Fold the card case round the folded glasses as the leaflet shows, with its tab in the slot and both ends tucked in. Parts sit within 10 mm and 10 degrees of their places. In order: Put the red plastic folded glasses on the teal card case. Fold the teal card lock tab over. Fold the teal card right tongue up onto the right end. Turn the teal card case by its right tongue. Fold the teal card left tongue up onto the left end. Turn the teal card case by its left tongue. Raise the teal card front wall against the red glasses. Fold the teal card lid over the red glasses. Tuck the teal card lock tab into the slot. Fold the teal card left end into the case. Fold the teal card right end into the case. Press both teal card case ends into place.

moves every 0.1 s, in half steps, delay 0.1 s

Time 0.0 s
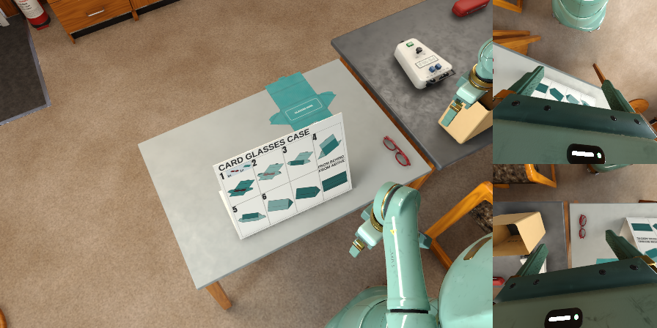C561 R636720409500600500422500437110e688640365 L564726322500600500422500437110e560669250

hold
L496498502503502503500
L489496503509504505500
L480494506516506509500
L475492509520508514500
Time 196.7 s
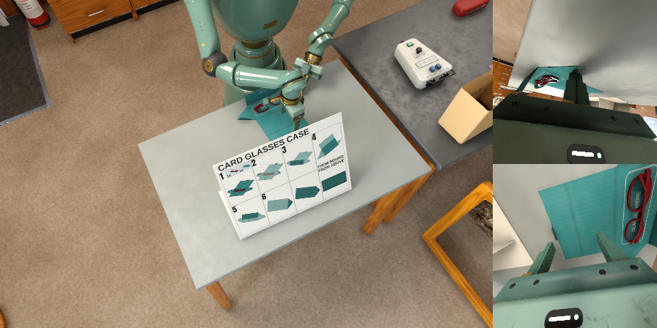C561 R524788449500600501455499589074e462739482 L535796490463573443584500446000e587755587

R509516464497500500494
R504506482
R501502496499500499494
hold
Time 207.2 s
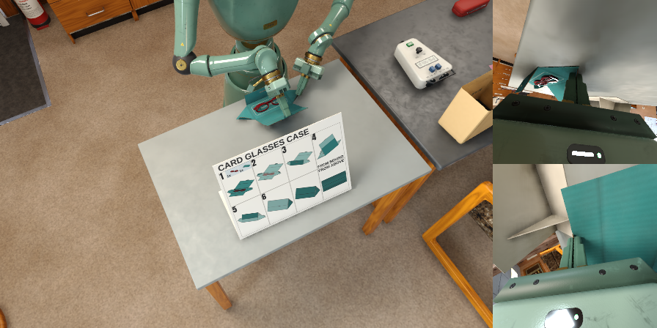C561 R521774451538555425475584548001e428750496 L534796490463573443584500445000e587755586

hold
R500500503
hold
hold
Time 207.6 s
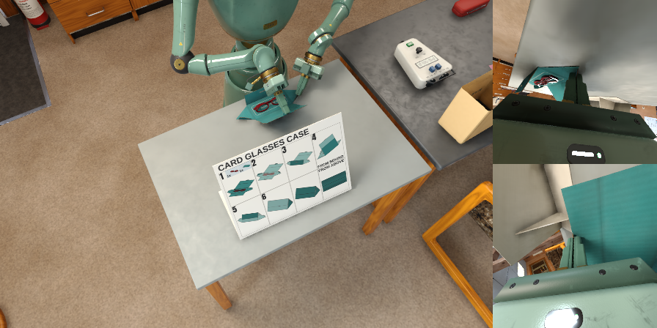C561 R521773452539553424476585547001e428750497 L534796490463573443584500445000e587755586

R501506499506500503500
R503510494511500505500
R507514490517500508500
R508516488522500512500
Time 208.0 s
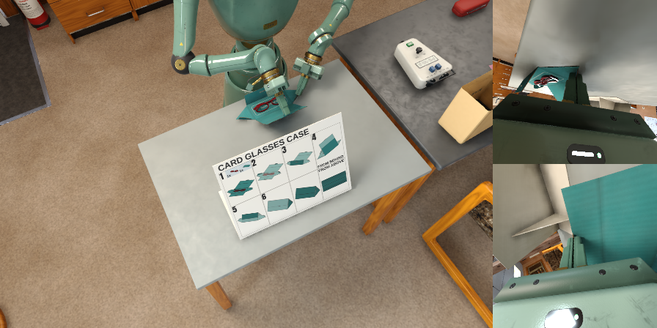C561 R521775450537559428473581553001e430750496 L534796490463573443584500445000e587755586

R510518487524500512500
R510520487524500512500
R510520487524500512500
R508522488523500511500
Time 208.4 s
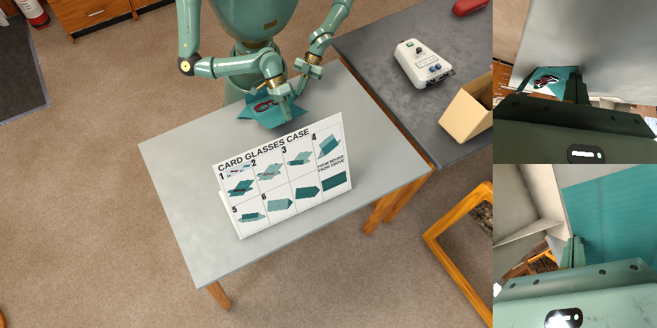C561 R523779447530575441466567566001e437749492 L534796490463573443584500445000e587755586

R507522490523500511500
R507522490523500511500
R507516493517500508500
R504510496511500505500
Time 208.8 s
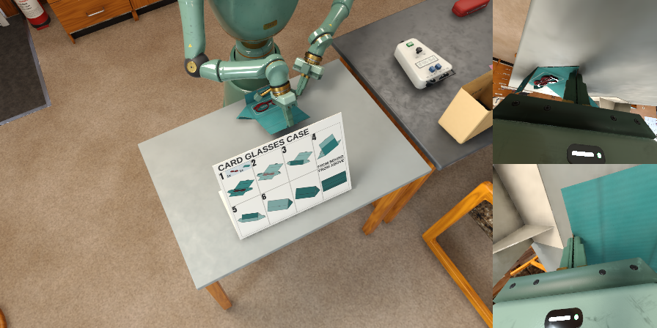C561 R525783445524585453461552576001e443748490 L534796490463573443584500445000e587755586

hold
hold
hold
R501500501500500500517
hold
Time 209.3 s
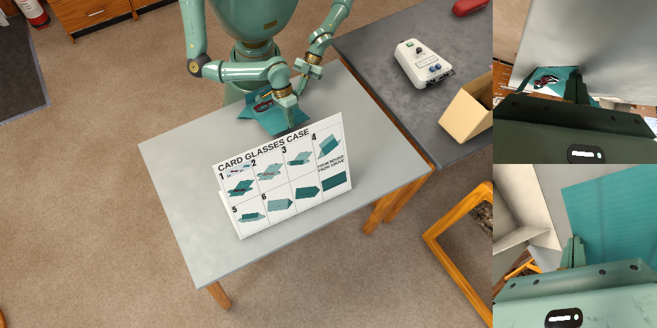C561 R525784445523586455460550577001e444747489 L534796490463573443584500445000e587755586

hold
R500498497
hold
hold
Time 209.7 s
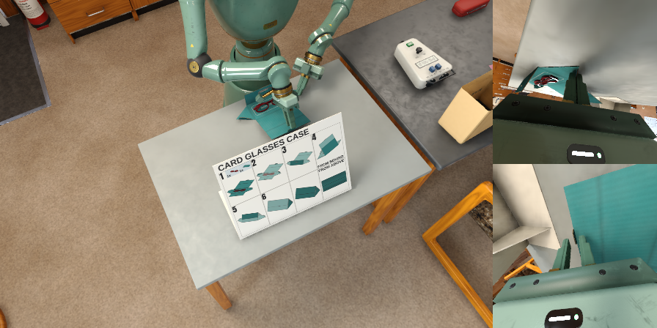C561 R525784445523586455460550577018e444747489 L534796490463573443584500445000e587755586

hold
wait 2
R500500497
hold
R499500499
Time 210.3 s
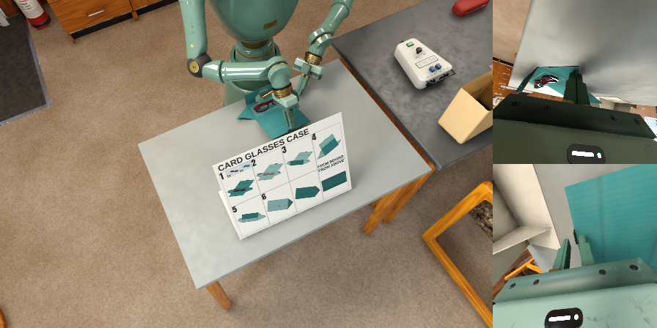C561 R525784444523586455460550577018e444747489 L534796490463573443584500445000e587755586

hold
hold
R500500500503500500500
R499496501506500503500
R497492503507500504500
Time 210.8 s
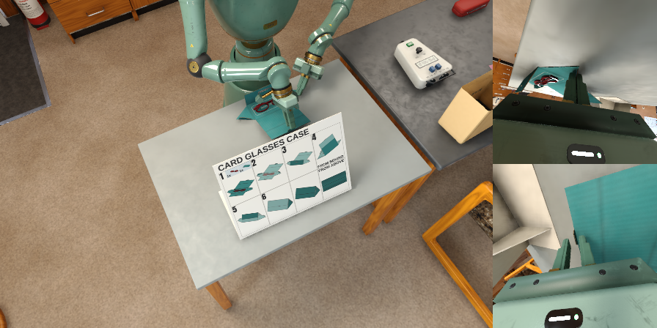C561 R525783445522588457460548578018e444747489 L534796490463573443584500445000e587755586

R497490503510498504500
R499488504511498505500
R499488504511500505500
R497492503509502505500
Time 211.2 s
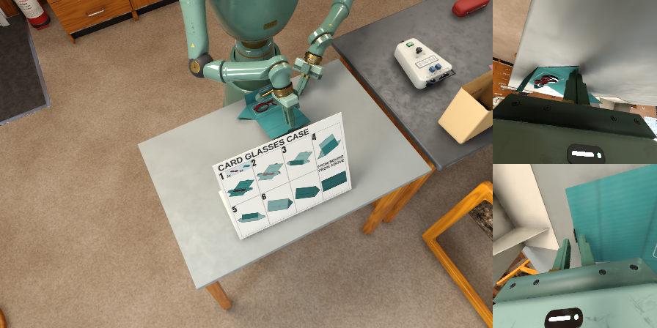C561 R524781446519591464458541581018e447746488 L534796490463573443584500445000e587755586

R499494501506500506500
R500496500503500503500
hold
hold
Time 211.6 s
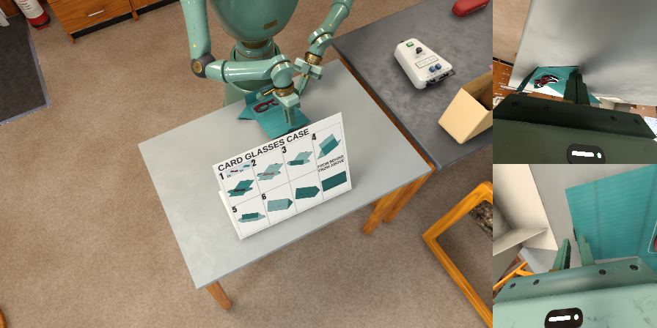C561 R524780446517593466457538582018e448746487 L534796490463573443584500445000e587755586

R504504496506500503500
R510506490513500507500
R518506484519500509500
R524506481524500512500
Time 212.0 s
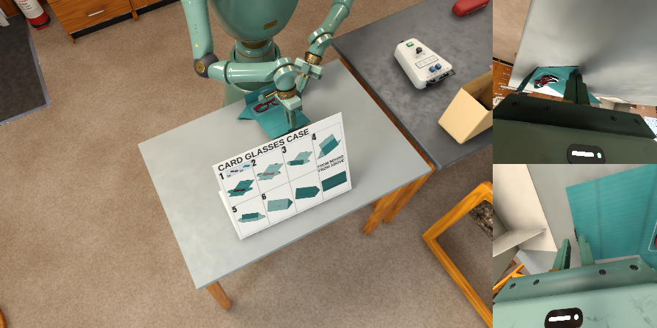C561 R526781444513596474456529585018e454743485 L534796490463573443584500445000e587755586

R526508478526500513500
R526508478526500513500
R521510484524500512500
R515514493523500511500
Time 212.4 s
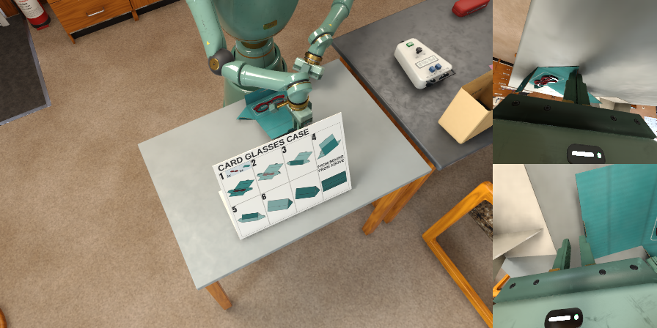C561 R532784440502600496454504589018e468735481 L534796490463573443584500445000e587755586

R514518497522500512500
R513520501519500509500
R507520504511500505500
R500520503
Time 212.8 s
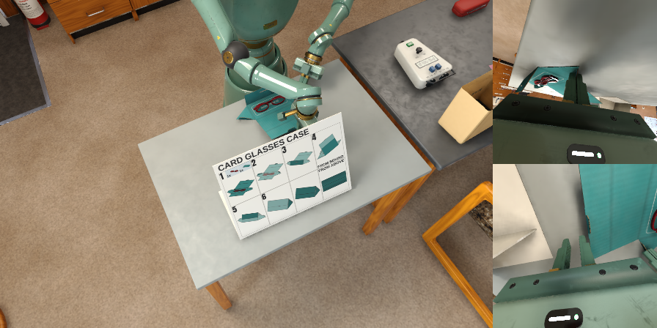C561 R534787440496600508454491588018e479727480 L534796490463573443584500445000e587755586

R499518501
R499518501
R497514503
R497506506
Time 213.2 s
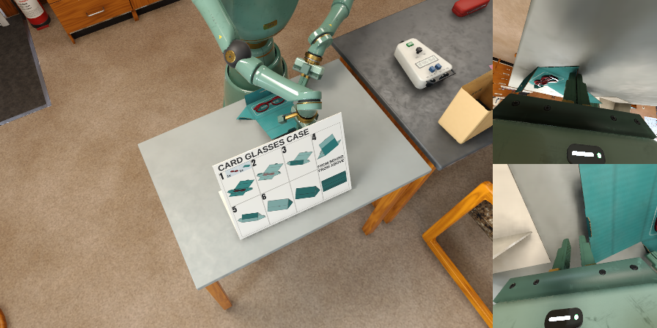C561 R534791441496600508454491588018e479728480 L534796490463573443584500445000e587755586

R494496506
R494488506
R496482507
R496478510
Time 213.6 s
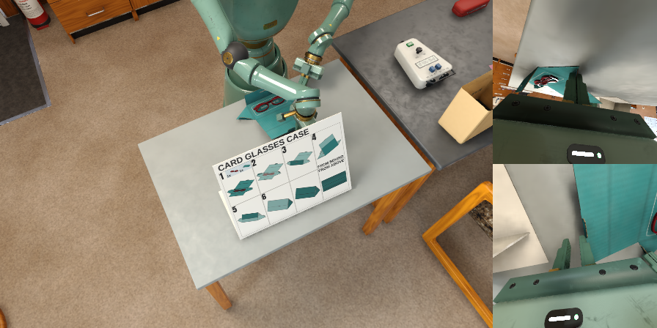C561 R532788442496600507454492588018e477730481 L534796490463573443584500445000e587755586

R495474511500500500500
R495472514
R493472516499500499500
R491474519
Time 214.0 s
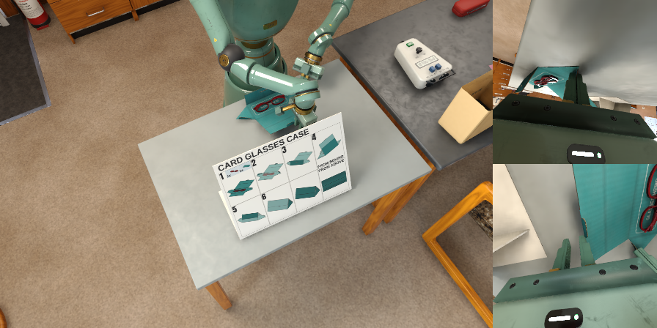C561 R531782445497600506454494588018e473733481 L534796490463573443584500445000e587755586

R491474521499500499500
R492476523497500500500
R491478527496500499500
R488480533497500497500
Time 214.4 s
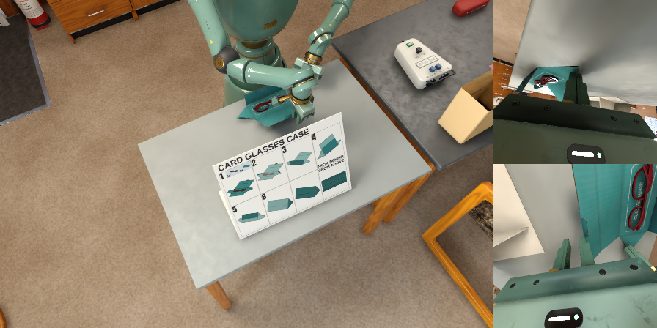C561 R529776450498600502454498589017e468736482 L534796490463573443584500445000e587755586

R484482534499500499500
R484482532499500499500e464500488
R482482530499500499500e458488477
R482482530e460484473
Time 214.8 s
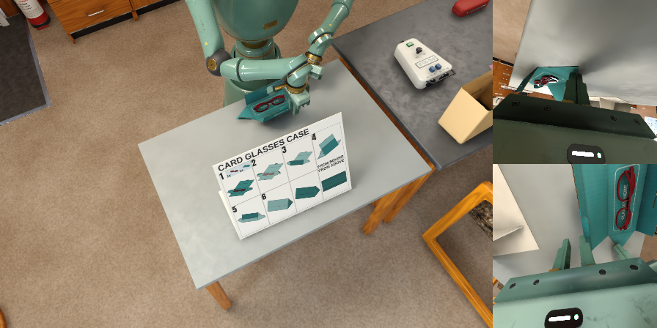C561 R525771457500600499454501589018e461737480 L534796490463573443584500445000e587754586

R482486533500500500500e464482474
R483490536
R481490537e471484484
R481492534e471480481
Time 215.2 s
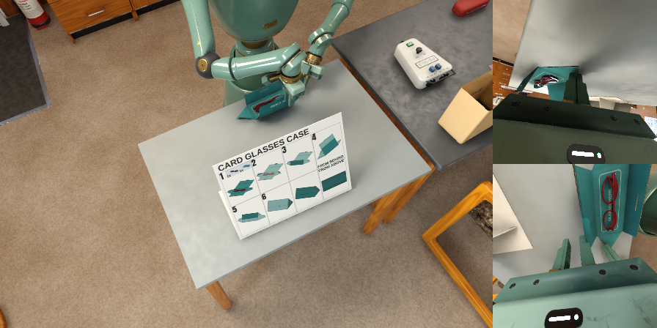C561 R522769464500600499454501589018e453734475 L534796490463573443584500445000e587755586

R482496533
R481500534
R482502533
R484504532
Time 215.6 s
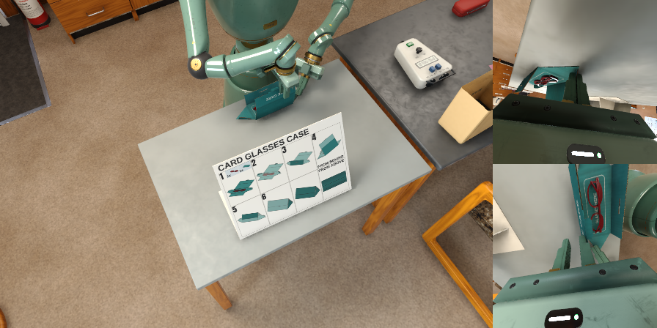C561 R518768471500600499454501589018e448732474 L534796490463573443584500445000e587755586

R485506530
R485508527
R489508520
R493504513
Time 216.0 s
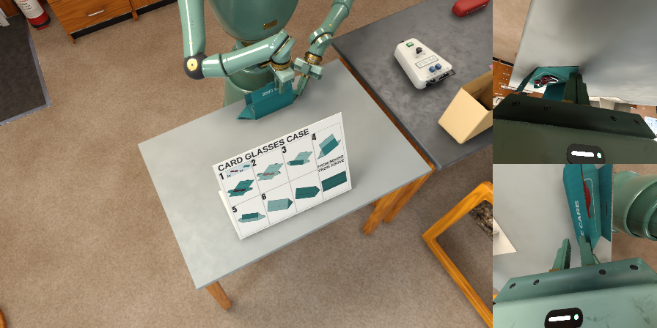C561 R515770477500600499454501589018e445733474 L534796490463573443584500445000e587755586

R497502506
hold
hold
R499502501500500500503
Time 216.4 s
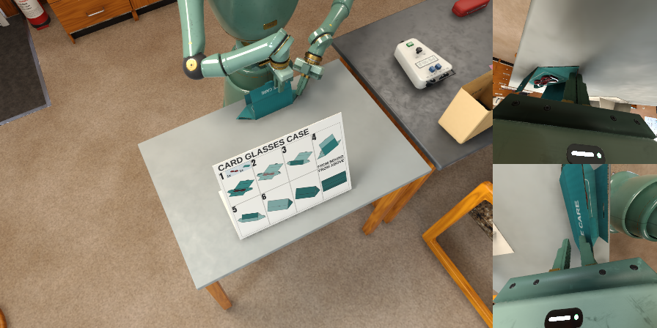C561 R515770478500600499454501589018e444733474 L534796490463573443584500445000e587755586

R499504504500500500510
R496506507
R495506509500500500507
R495506509
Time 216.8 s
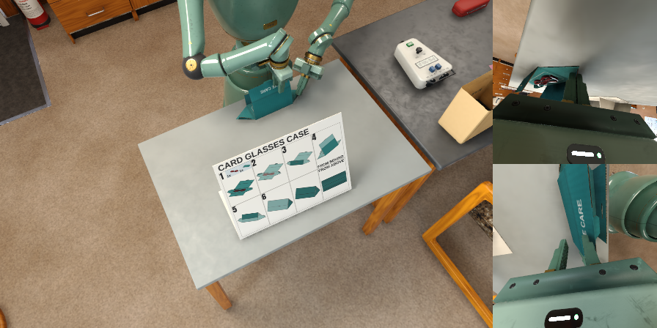C561 R514771479500600499454501589035e444734475 L534796490463573443584500445000e587755586

R495506509500500500506
R493508510e496510510
R493508510500500500505
R496510510
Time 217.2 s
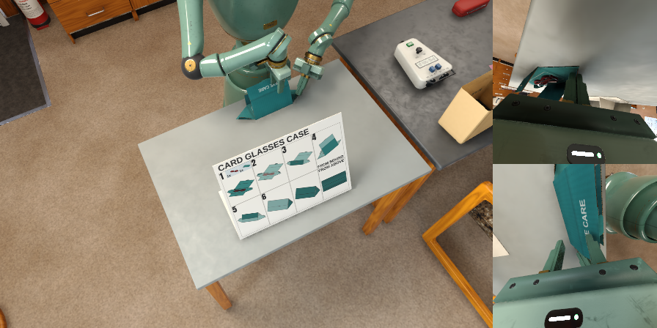C561 R512773482500600499454501589046e442735477 L534796490463573443584500445000e587754586

R495514509501500501504
R495514509
R493514510500500500500
R492514512
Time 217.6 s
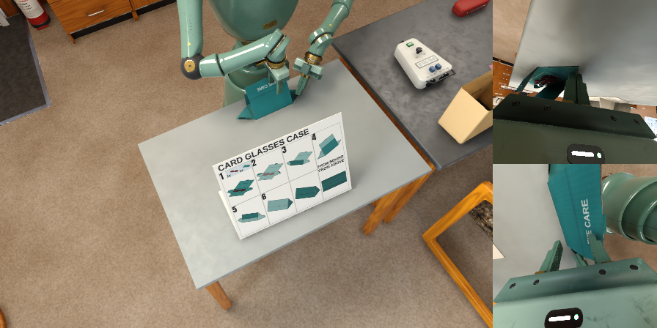C561 R511775484500600500454500589050e441737478 L534796490463573443584500445000e587754586

R492512512500500500506
R495510509
R499508504
hold
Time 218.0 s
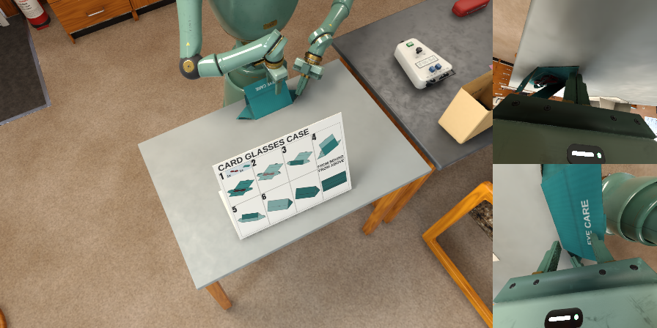C561 R510778486500600500454500589056e440739480 L534796490463573443584500445000e587754586

hold
R501500499
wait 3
R503496494
R507490490
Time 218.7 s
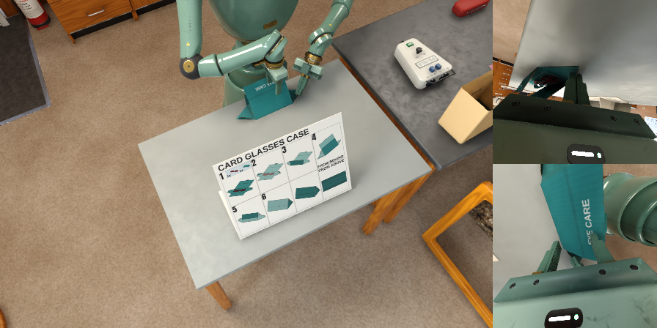C561 R510778485500600500454500589056e440738480 L534796490463573443584500445000e587754586

R511484483
R511482477
R512480476
R512482476e514492491
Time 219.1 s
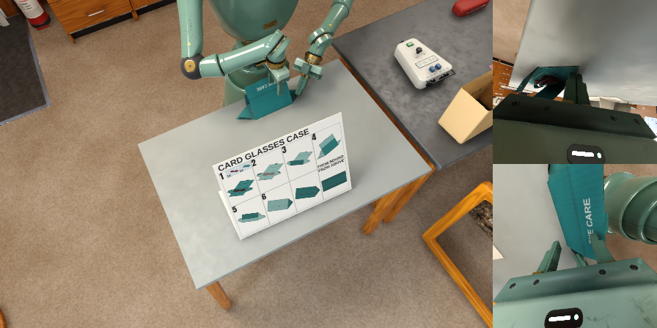C561 R512774481500600500454500589056e443735477 L534796490463573443584500445000e587754586

R513484471
R515486467
R520486464
R520486464
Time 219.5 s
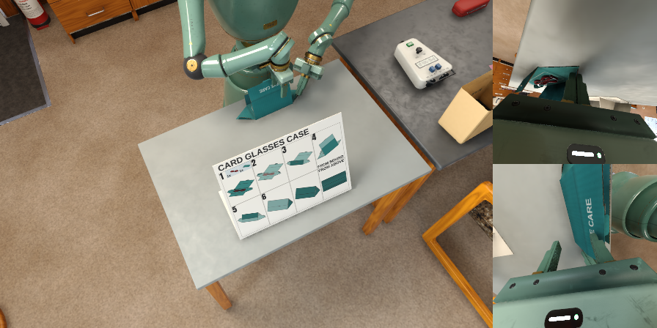C561 R516771475500600500454500589056e446733475 L534796490463573443584500445000e587755586

R519490466
R519494466
R519494466e521500501
R518494467
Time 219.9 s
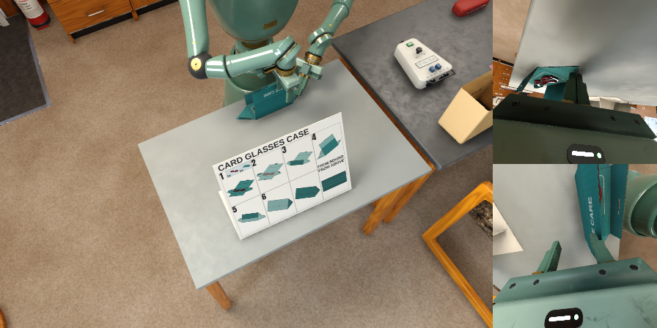C561 R520769467500600500454500589056e451731473 L534796490463573443584500445000e587755586

R513498471
R511498474
R509496479
R509492481
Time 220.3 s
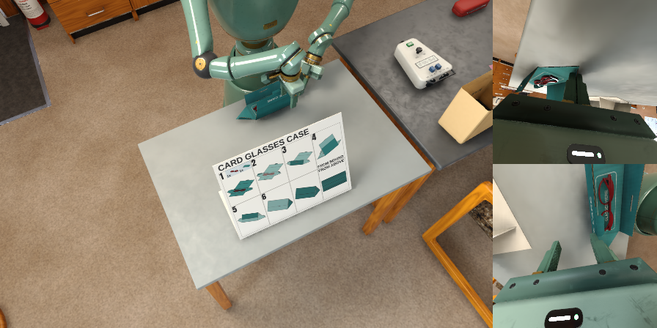C561 R523768461500600500454500589056e454730473 L534796490463573443584500445000e587755586

R507486487
R503480494
R500480497
R501486499
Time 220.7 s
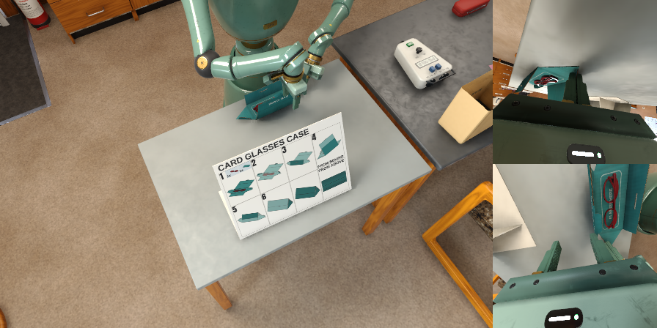C561 R524765459500600500454500589056e455728471 L534796490463573443584500445000e587755586

R500494500
R500498500
hold
hold
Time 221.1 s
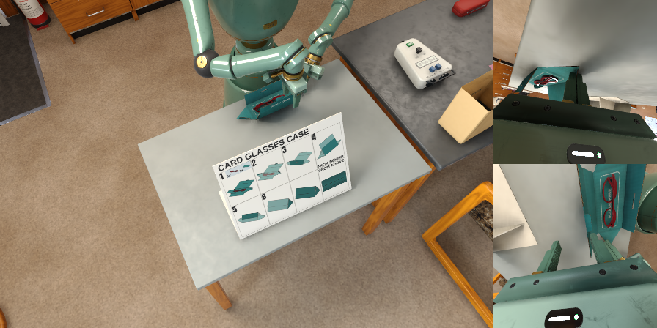C561 R524763459500600500454500589056e455727471 L534796490463573443584500445000e587755586

hold
hold
R500500503504500501494
R502500507507500504500
R505500513513500507494
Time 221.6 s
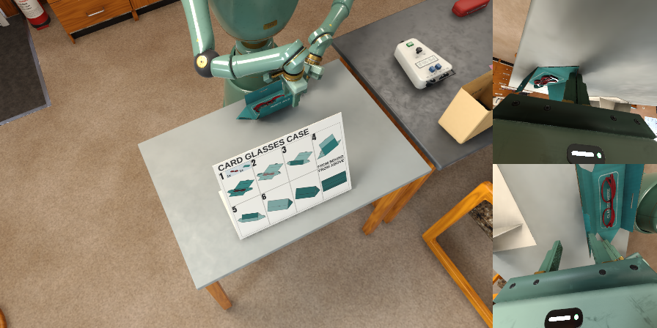C561 R524763460498600502454497589050e456726470 L534796490463573443584500445000e587755586

R503500517517500508500
R502502518519500509494
R503502517519500509500
R505504518517500508494
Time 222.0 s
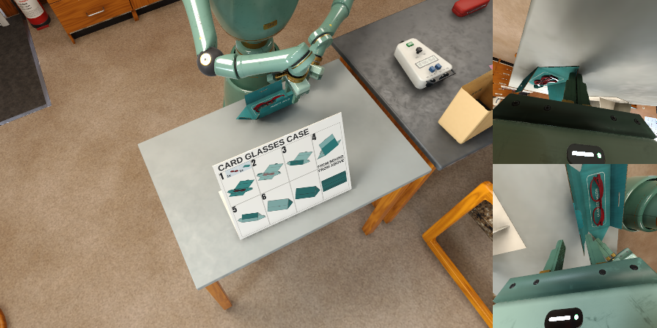C561 R525764464491598517455480587033e460723469 L534796490463573443584500445000e587755586

R502506516514500508500
R500514511509500505495
R500518506e500504503
R499522504
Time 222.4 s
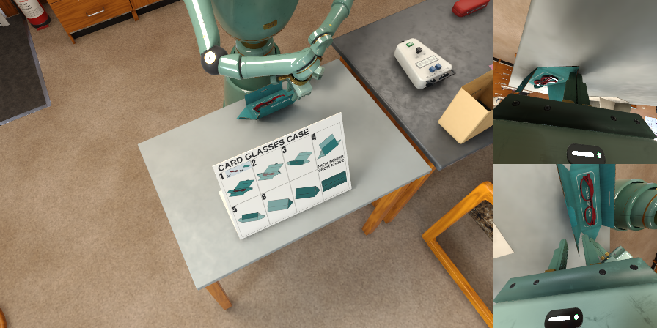C561 R525766467488597523456474586028e462722469 L534796490463573443584500445000e587755586

R496524504
R497524506
R496522504
R496518504
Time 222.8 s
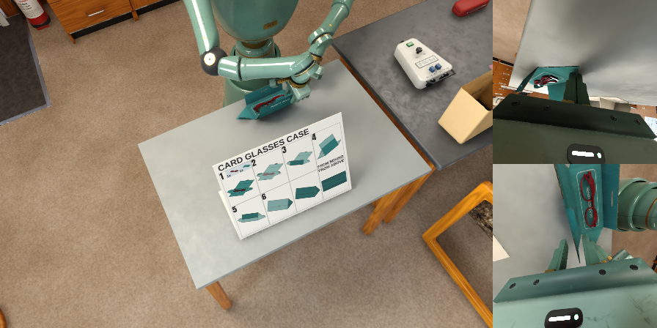C561 R524771468488597522456474586028e461725471 L534796490463573443584500445000e587755586

R497512503
hold
hold
hold
R500500500500500500494
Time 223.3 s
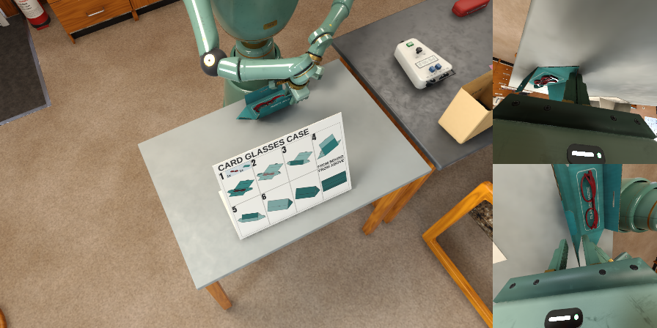C561 R524773468488597522456475586028e461726472 L534796490463573443584500445000e587755586

hold
R500500500500500500494
hold
R500500500500500500494
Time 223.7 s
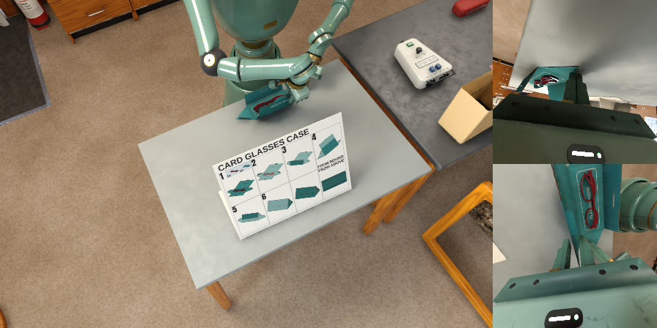C561 R524773468488597522456475586011e461726472 L534796490463573443584500445000e587755586

hold
R501500499500500500497
hold
R500500500500500500497
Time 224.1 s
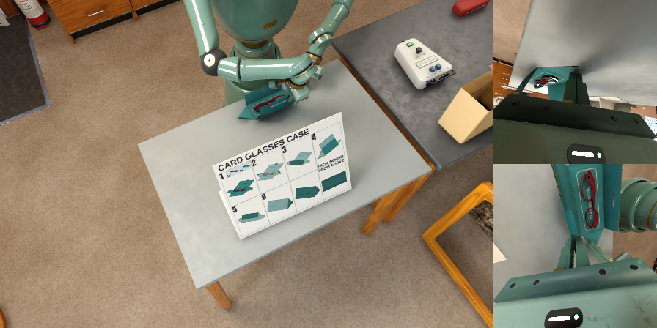C561 R524773468488597522456475586006e461726472 L534796490463573443584500445000e587755586

hold
hold
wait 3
R499502499496500496500
R497502500490500493500
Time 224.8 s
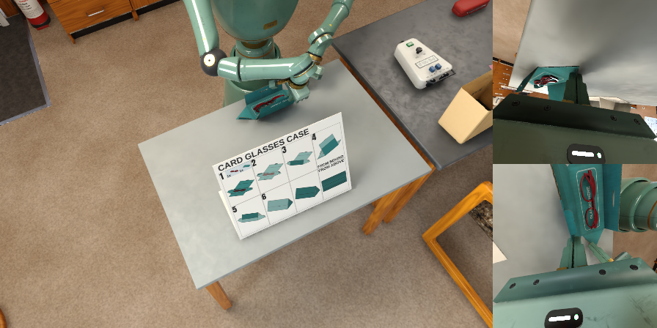C561 R524773468488597522456475586001e460727472 L534796490463573443584500445000e587755586

R496500502481500491500
R497500500477500489500
R497502500476498488500
R499504499474498487500 L500514503
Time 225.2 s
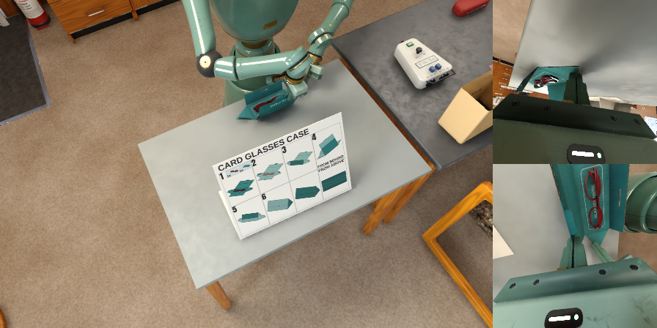C561 R524773469496600508455491589001e455730473 L534796490463573443584500445000e587755586

R499504501474498487500
R499504501474500487500e476528519
R499504501474500487500
R499506501474498487500
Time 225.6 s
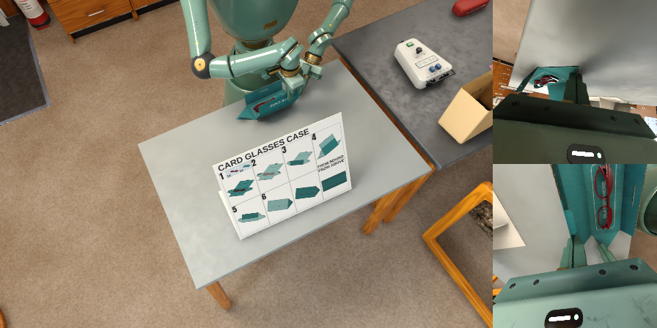C561 R524773469507599485455516588001e449735476 L534796490463573443584500445000e587755586

R499506501474498487500
R499506501476498488500
R499508499476500488500
R499508499476500488500
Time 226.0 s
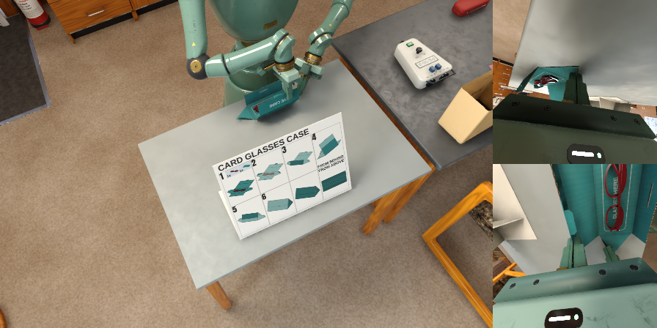C561 R524774469516594469457535583001e444740480 L534796490463573443584500445000e587755586

R499508499476498488500
R500508497476498488500
R499508499481500491500
R499504501489500495500
